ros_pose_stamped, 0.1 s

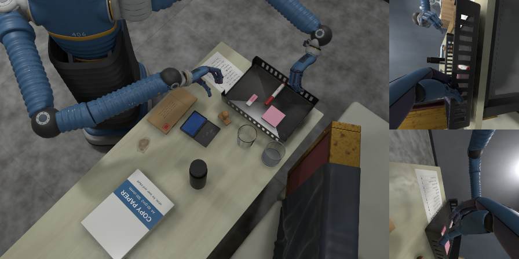R 346 559 101, 25 59 -77, -79 58 19, 51, tips 15 9 144, 23 75 142, 6 75 142, -10 76 137. L 348 949 60, 60 13 -79, -36 92 -13, 0, tips 16 -41 143, 23 -56 142, 6 -52 142, -11 -50 137. Camera 1102 430 1486, -38 3 -93, 6 100 0
right_pose: {position: {x: 0.3458, y: 0.5585, z: 0.1006}, orientation: {x: -0.399, y: 0.851, z: 0.229, w: 0.254}}
right_gripper: {position: 0.0510}
right_thumb: {thumb_x: 0.0154, thumb_y: 0.0088, thumb_z: 0.1439}
right_index: {index_x: 0.0230, index_y: 0.0748, index_z: 0.1420}
right_middle: {middle_x: 0.0059, middle_y: 0.0749, middle_z: 0.1419}
right_ring: {ring_x: -0.0104, ring_y: 0.0756, ring_z: 0.1375}
left_pose: {position: {x: 0.3482, y: 0.9488, z: 0.0602}, orientation: {x: -0.195, y: 0.925, z: 0.000, w: 0.326}}
left_gripper: {position: 0.0000}
left_thumb: {thumb_x: 0.0159, thumb_y: -0.0407, thumb_z: 0.1427}
left_index: {index_x: 0.0235, index_y: -0.0560, index_z: 0.1418}
left_middle: {middle_x: 0.0056, middle_y: -0.0522, middle_z: 0.1417}
left_ring: {ring_x: -0.0106, ring_y: -0.0504, ring_z: 0.1367}

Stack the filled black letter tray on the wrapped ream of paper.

right_pose: {position: {x: 0.3461, y: 0.5585, z: 0.1005}, orientation: {x: -0.399, y: 0.851, z: 0.229, w: 0.254}}
right_thumb: {thumb_x: 0.0153, thumb_y: 0.0085, thumb_z: 0.1437}
right_index: {index_x: 0.0229, index_y: 0.0751, index_z: 0.1423}
right_middle: {middle_x: 0.0059, middle_y: 0.0754, middle_z: 0.1421}
right_ring: {ring_x: -0.0104, ring_y: 0.0755, ring_z: 0.1374}
left_pose: {position: {x: 0.3278, y: 0.9250, z: 0.0610}, orientation: {x: -0.193, y: 0.926, z: -0.006, w: 0.325}}
left_thumb: {thumb_x: 0.0181, thumb_y: -0.0708, thumb_z: 0.1356}
left_index: {index_x: 0.0206, index_y: -0.0396, index_z: 0.1344}
left_middle: {middle_x: 0.0061, middle_y: -0.0436, middle_z: 0.1376}
left_ring: {ring_x: -0.0105, ring_y: -0.0480, ring_z: 0.1356}
